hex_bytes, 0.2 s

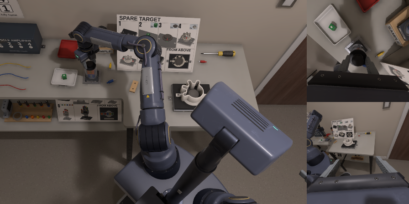R 651 893 251, -34 46 82, 94 11 33, 110. L -224 1119 824, 0 100 0, 69 0 73, 46. Base. Camera 1236, 8 87 48, 100 -9 0

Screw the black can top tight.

8008008008008008000007FF8097F98078012BA94D800800800
